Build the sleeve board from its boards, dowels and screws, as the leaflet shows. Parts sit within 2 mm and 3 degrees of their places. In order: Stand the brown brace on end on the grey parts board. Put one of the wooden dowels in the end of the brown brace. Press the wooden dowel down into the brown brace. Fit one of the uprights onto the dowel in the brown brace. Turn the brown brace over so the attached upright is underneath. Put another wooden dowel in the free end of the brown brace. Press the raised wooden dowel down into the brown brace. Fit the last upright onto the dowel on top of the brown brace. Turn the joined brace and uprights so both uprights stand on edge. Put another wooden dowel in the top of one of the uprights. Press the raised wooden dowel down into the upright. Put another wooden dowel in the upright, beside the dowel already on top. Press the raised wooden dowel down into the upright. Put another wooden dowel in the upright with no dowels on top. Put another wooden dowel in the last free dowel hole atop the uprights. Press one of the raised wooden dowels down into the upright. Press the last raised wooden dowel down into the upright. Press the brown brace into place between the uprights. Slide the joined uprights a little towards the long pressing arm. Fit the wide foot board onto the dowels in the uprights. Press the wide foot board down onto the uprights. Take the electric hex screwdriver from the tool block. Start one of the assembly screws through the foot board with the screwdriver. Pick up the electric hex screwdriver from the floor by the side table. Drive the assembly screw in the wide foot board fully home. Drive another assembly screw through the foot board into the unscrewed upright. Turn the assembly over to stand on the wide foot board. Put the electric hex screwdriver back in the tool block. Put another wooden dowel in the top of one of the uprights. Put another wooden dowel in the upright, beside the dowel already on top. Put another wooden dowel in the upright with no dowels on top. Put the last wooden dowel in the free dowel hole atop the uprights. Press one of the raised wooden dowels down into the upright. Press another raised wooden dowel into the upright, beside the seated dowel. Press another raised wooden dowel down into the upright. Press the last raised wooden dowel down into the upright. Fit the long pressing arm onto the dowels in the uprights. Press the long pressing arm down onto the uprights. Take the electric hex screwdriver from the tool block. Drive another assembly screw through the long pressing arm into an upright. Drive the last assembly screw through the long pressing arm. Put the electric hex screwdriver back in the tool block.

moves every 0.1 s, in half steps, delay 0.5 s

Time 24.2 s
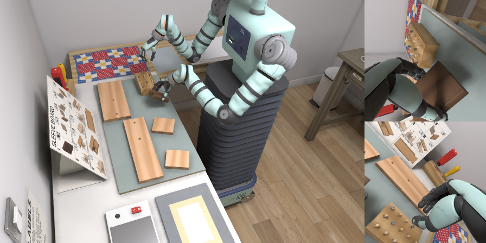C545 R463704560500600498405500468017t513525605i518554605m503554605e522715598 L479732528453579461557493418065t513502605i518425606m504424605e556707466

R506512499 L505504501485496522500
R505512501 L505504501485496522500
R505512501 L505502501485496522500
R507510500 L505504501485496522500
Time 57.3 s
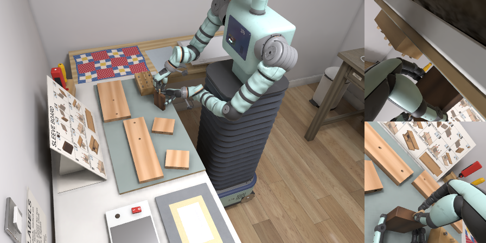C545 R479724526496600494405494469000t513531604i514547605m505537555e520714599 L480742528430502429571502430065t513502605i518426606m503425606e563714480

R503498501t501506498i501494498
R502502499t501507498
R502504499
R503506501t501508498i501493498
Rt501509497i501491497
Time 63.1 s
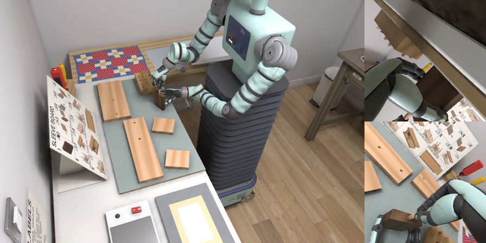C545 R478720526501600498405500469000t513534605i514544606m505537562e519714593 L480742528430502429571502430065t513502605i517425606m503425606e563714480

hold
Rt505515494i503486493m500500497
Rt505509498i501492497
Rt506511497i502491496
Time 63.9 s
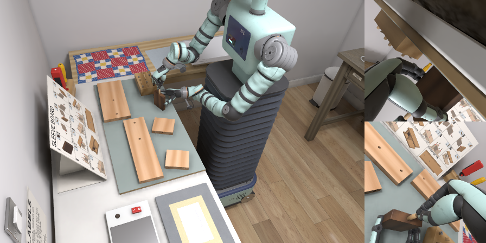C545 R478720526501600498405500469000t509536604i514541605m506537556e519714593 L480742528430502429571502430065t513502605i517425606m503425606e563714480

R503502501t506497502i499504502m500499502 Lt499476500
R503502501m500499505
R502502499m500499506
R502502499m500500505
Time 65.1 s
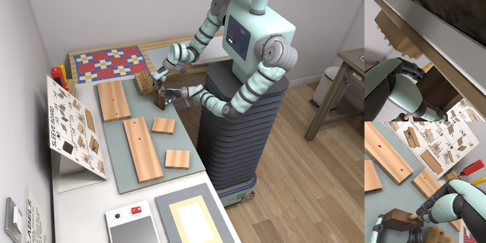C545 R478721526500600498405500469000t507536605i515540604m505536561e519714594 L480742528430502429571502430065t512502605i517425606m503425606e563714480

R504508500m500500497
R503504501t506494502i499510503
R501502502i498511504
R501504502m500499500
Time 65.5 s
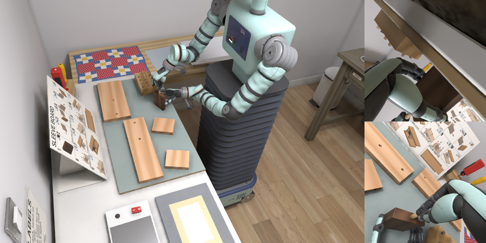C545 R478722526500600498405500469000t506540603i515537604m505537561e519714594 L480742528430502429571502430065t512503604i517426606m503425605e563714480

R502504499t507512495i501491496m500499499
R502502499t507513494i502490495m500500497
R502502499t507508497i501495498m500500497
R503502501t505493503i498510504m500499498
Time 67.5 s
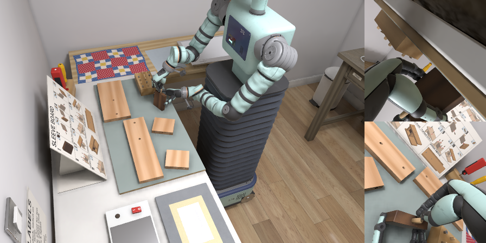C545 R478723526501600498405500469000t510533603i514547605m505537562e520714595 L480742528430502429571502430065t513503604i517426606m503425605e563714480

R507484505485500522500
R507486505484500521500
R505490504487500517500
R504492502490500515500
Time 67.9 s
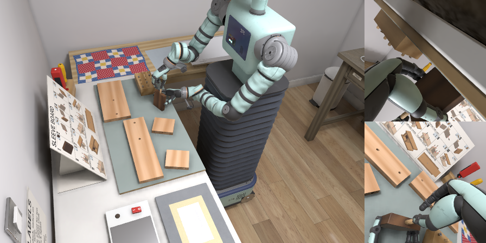C545 R478718526493599493405491469006t513526605i513551605m505537562e519714597 L480742527430502429571502430065t513503604i517426606m503425605e563714480

R503492501493498511500
R503494501
R503496501499500503500
Re495496503
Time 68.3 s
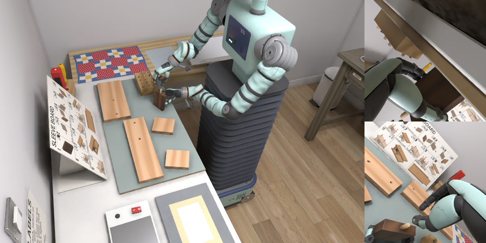C545 R478715527478596482408473472006t513526604i513552605m505537562e519713605 L480742528430502429571502430065t513503604i517426606m503425605e563714480

Lt500475500
hold
hold
Rt506503500i499506501m500500502
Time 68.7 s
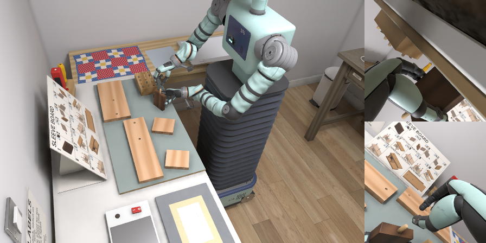C545 R478714527472594479410467472006t513526604i513552605m505537562e518712608 L480742528430502429571502430065t513503604i517426606m503425605e563714480

Rt526514496i500525500m499501516
Rt540529485i503547493m498530541
Rt537542471i507557480m496575533
Rt515547463i506544478m499590505
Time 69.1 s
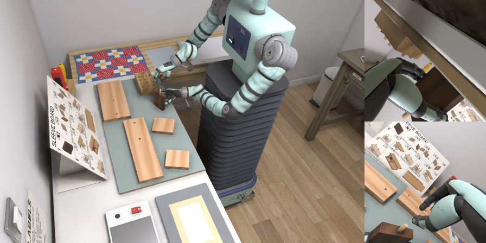C545 R478714527472594479410467472006t513526604i513552605m505537562e518712609 L480742528430502429571502430065t512503604i517426606m503425605e563714481

Rt496538468i507523485
Rt496519482
Rt496507494i501496504m501505496
Rt498492506i495475517m500481513
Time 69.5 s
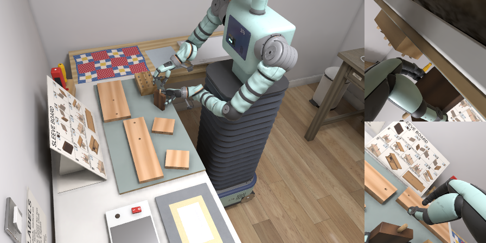C545 R478714527472594479410467472016t552549593i515594601m503561603e518712609 L480742528430502429571502430065t512503604i517426606m503425605e563714481

Rt491480512i493448522m500435515
Rt481468510i494434514m501414485
Rt471462499i498444503m502432461
Rt476472494i500468497
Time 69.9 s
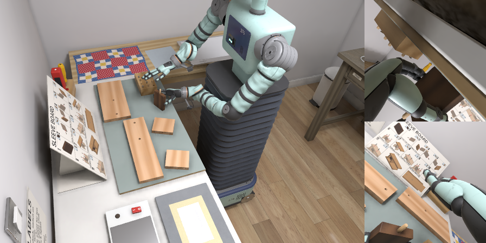C545 R478714527472594479410467472026t553584563i521617585m503627587e518712609 L480742528430502429571502430065t512503604i517426606m503425605e563714481

Rt485482494i501489498
Rt493491497i500497499
hold
Rt498499499
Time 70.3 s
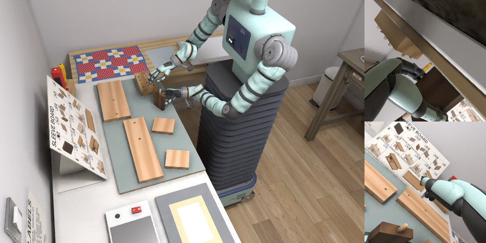C545 R478714527472594479410467472000t534557574i513553607m504543583e518712609 L480742528430502429571502430065t512503604i517426606m503425605e563714481

R502498499t498499499i500499500 Lt500464497i500523497m500512498
R502500499t499499499 L502496499t500461496i500525497m500513498
R502504499 L502496499502500499500i500526497m500514498
R503508498 L502496499502500496500t501461495i500526496
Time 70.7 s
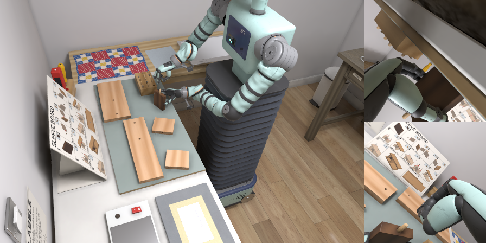C545 R478714527472594479410467472000t520539569i514542605m505537563e518712609 L480742528430502429571502430065t512503604i517426606m503425605e563714481

R503512498 L501498497502500496500
R503516498 L501498497502500496500
R505516497 L501498497504500495500
R503514498
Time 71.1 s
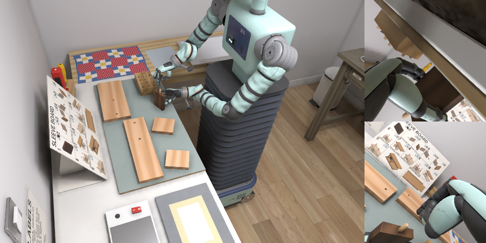C545 R478715527472594479410467472000t518538568i514541605m505537563e518712609 L480742528430503429571502430064t511502604i517426606m503425605e563714480

R502510499 L501498497503500498500
R502504499 Lt503461496
R502500499
L503498501499500498500
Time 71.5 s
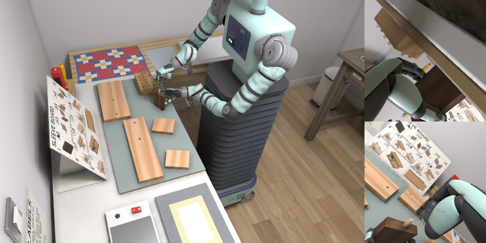C545 R478718527472594479410467472000t518537567i514540605m505537563e519712610 L480742527430506429571501430064t511502604i518426606m503425605e563714480

hold
hold
hold
R502498499 L502498499
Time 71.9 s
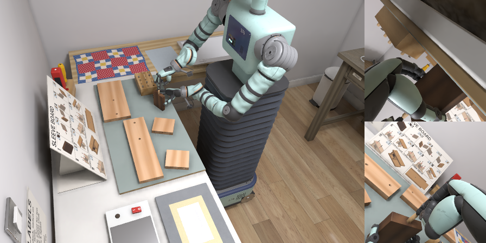C545 R478721527472594479410467472000t518537567i514540605m505537563e519712610 L479742527430509429571502430064t511502604i517426606m503425605e563714479

hold
R503500501 Lt504461496
R503502501
R502502499
R502502499
R503502501
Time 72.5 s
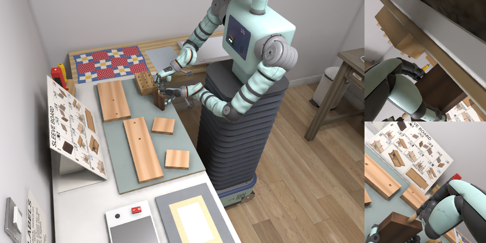C545 R478721526472594479410467472000t518537567i514540605m505537563e519712610 L479742527430509429571502430064t511502604i517426606m503425605e563714479

R503504501
hold
R500504500
R500506500
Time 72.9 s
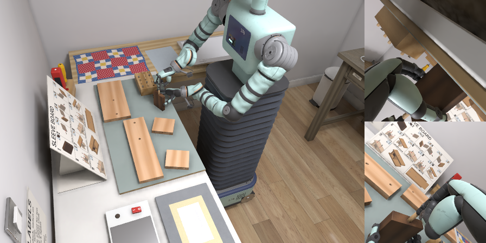C545 R478722526472594479410467472000t518537567i514540605m505537563e519712611 L479742527430509429571502430064t512502604i517426606m503426605e563714479

R500508500
hold
R502508499
R500510500
R500510500
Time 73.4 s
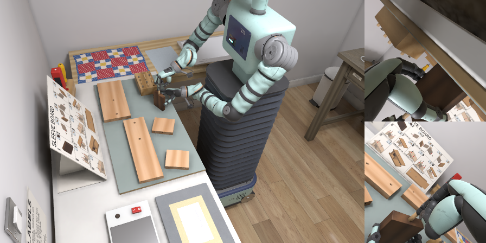C545 R478722526472594478410467472000t518537567i514540605m505537563e519712611 L480742527430509429571502430064t512502604i517426606m503426605e563714479

hold
hold
hold
hold
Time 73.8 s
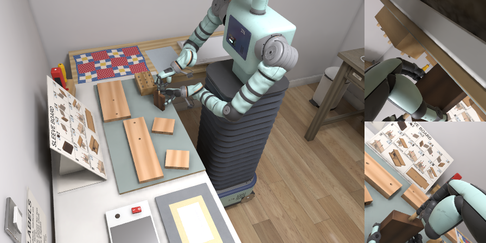C545 R479723526472593478410467472000t518537567i514540605m505537563e519712611 L480742527430509429571502430064t513502604i517426606m503426605e563714479

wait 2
R500510500
R500510500
R500512500
Re496498505
R502514499
hold
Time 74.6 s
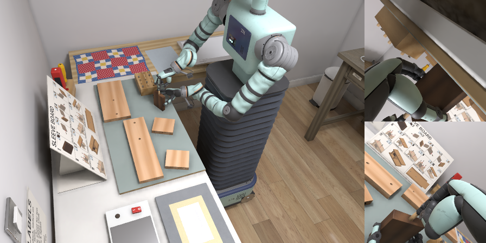C545 R479723526472594478410467472000t518537567i514540605m505537563e519712611 L480742527430509429571502430064t513502604i517426606m503426605e563714479

R500514500
R498516501
R500516500
R500516500i500498499
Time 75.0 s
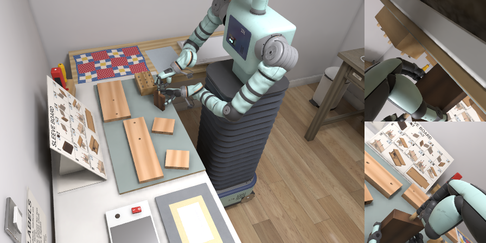C545 R479723526472593478410466472000t518537567i514541605m505537563e519712612 L480742527430509429571502430064t513502604i517426606m503426605e563714479

R500516500 Lt501460495
R499518498
R499518498
R500520500501500497500i501496499
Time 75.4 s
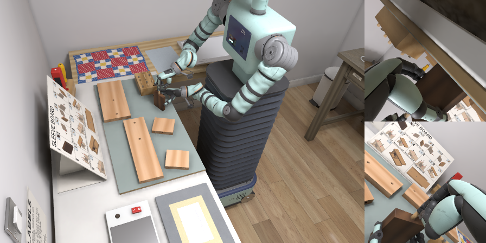C545 R479724527472593478410466472000t518537567i514541605m505537563e519712612 L480742527430509429571502430064t513502604i517426606m503426605e563714479

R500522500i501497499
Ri501496499
R500498500502500499500i500497499
Ri500499500
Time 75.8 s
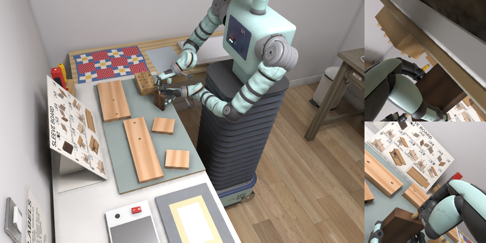C545 R479725526472593478410466472000t518537567i514541605m505537563e519712612 L480742527430509429571502430064t513502604i517426606m503426605e563714479

Ri500498499
hold
hold
Ri500499500
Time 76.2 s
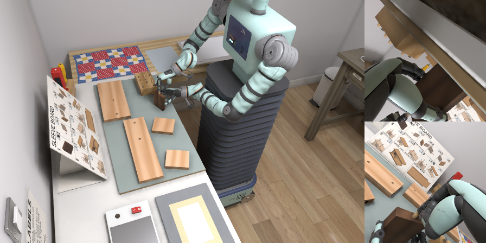C545 R479725527472593478410467473000t518537567i515540605m505537563e519712612 L480742527430509429571502430064t512502604i517426606m503426605e563714479

R502502499
R502508499
R502514499
R503518501
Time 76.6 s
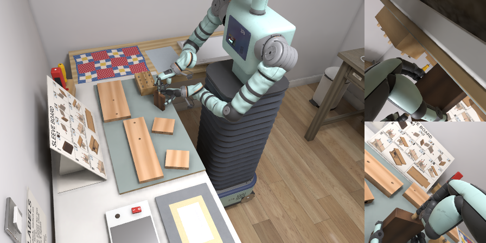C545 R479725526472593478410467473000t518537567i515539604m505537563e519712612 L480742527430509429571502430064t512502604i517426606m503426605e564714479

R501522502
R500524500i500498499
hold
R497524499
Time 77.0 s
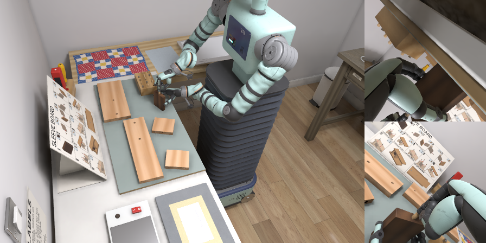C545 R479725526472593478410466473000t518537567i514540605m505537563e520712612 L480742527430509429571502430064t512502604i517426606m503426605e563714479

R497526499i500499500
hold
R500526500
Ri500498499
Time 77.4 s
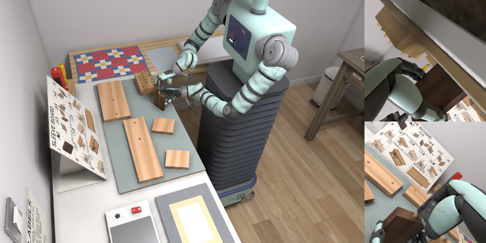C545 R479725526471593477410466473000t518537567i514541605m505537563e520712612 L480742527430509429571502430064t512502604i517426606m503426605e563714479

hold
R497526499
Ri500499499
R500526500i500499500
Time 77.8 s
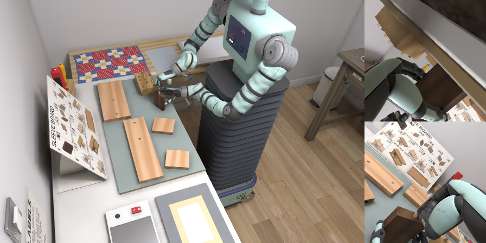C545 R479726526471593477410465473000t518537567i514541605m505537563e520712613 L480742527430509429571502430064t512502604i517426606m503425605e563714479

R500528500i501496499
hold
Ri501494498
R497526499i500495498
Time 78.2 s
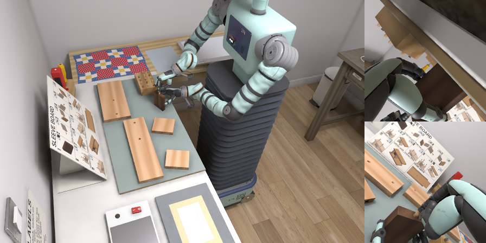C545 R479726526471593477410465473000t518537567i514541605m505537563e520712613 L480742527430509429571502430064t512502604i517426606m503425605e563714479

Lt500461495m501514497
Ri501495498
Ri500497499
hold
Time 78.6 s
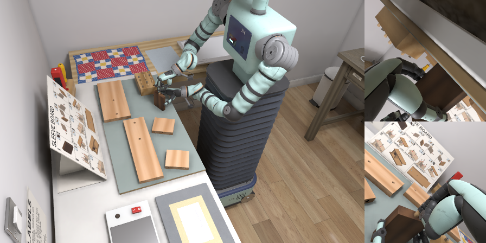C545 R479726527471593477410465473000t518537567i515542605m505537563e520712613 L480742527430509429571502430064t513502604i517426606m503425605e563714479

R500526500
R497528499i500496499
R497530499
Ri501495498
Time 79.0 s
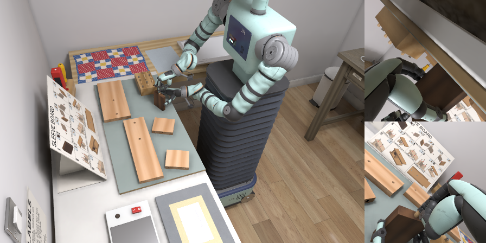C545 R479726526471593477410465473000t518537567i514541605m505537563e520712613 L480742527430509429571502430064t512502604i518426606m504426605e563714479

Ri501494498
hold
Ri501493498
Ri501494498
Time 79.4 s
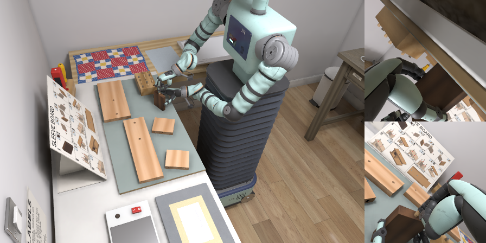C545 R479726526471593477410465473000t518537567i514541605m505537563e520712613 L480742527430509429571502430064t513502604i518426606m504425605e563714479

R498530501
hold
hold
hold
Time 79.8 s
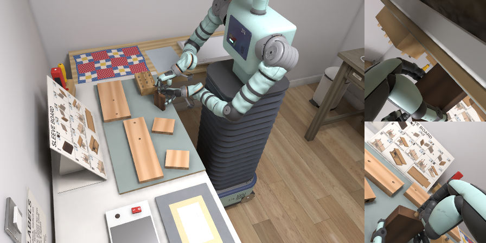C545 R479727526471593477410465473000t518537567i514540605m505537563e520712613 L480742527430509429571502430064t513502604i518426606m504426605e563714479

hold
R499530498
hold
hold
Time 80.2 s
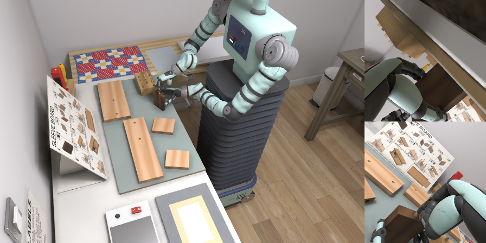C545 R479727527471593477410465473000t518537567i514540604m505537563e520712613 L480742527430509429571502430064t513502604i518426606m504426605e563714479

Ri501496498
hold
R497500499500500500500
R493500504502500499500
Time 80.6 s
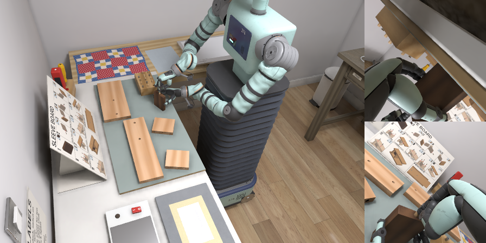C545 R479727526471593477410465473000t518537567i515540604m505537563e520712613 L480742527430509429571502430064t513502604i518426606m504426605e563714479

R495514503503500498500
R500504504i499502501
R500492504503500498500i499503501
R498480501506500494500 Lt504462496i499527496m500516498
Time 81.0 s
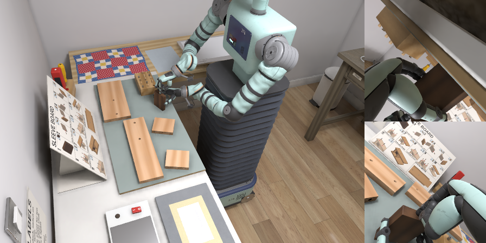C545 R479727526471593477410466473000t518536568i515536603m505537563e520713613 L480742527430509429571502430064t510501604i518426606m504425605e563714479

R495472496509500488500e489500469
R498474492513500483500i499503501
R500478488514500480500i499503501 Lt506461496
R500480488516500479500i499503501
